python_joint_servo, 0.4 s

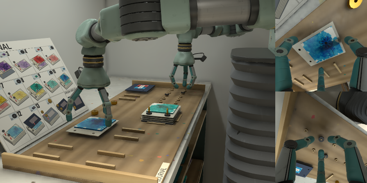R joints 70 65 -78 117 -135 107 108, 413 -334 52, 0 0 -100, -1 100 0, 42, tips 0 -29 147, 25 14 147, -25 15 147. L joints 87 26 -98 73 -120 96 -74, 592 172 48, 0 2 -100, -4 -100 -2, 130, tips 0 73 147, 64 -37 147, -63 -37 147. Torso joints 336. Base. Camera 201 937 325, 31 -92 -23, -95 -32 0
right.servo_j([1.219, 1.128, -1.358, 2.047, -2.350, 1.868, 1.876])
right.gripper.move(0.042)
right.move_thumb(0.000, -0.029, 0.147)
right.move_index(0.025, 0.014, 0.147)
right.move_middle(-0.025, 0.015, 0.147)
left.servo_j([1.512, 0.452, -1.716, 1.278, -2.100, 1.684, -1.288])
left.gripper.move(0.130)
left.move_thumb(0.000, 0.073, 0.147)
left.move_index(0.064, -0.037, 0.147)
left.move_middle(-0.063, -0.037, 0.147)
torso.move(0.336)
base.move(0.000, 0.000, 0.000)

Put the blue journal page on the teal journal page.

right.move_index(0.024, 0.015, 0.146)
left.servo_j([1.470, 0.443, -1.718, 1.256, -2.110, 1.644, -1.279])
left.gripper.move(0.131)
